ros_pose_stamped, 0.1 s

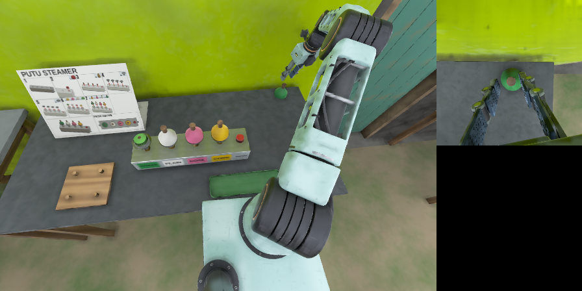R 702 -274 932, 28 9 -96, 30 -95 0, 40. Base. Head -4 60. Camera -13 130 1530, 50 -4 -87, -8 -100 0
pose: {position: {x: 0.7017, y: -0.2736, z: 0.9315}, orientation: {x: -0.978, y: -0.149, z: -0.144, w: 0.024}}
gripper: {position: 0.0400}
base: {forward: 0.0000, left: 0.0000, turn_left: 0.000}
head: {pan: -0.078, tilt: 1.050}

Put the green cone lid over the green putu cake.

pose: {position: {x: 0.7016, y: -0.2728, z: 0.9214}, orientation: {x: -0.978, y: -0.148, z: -0.148, w: 0.021}}
base: {forward: 0.0001, left: 0.0003, turn_left: 0.000}
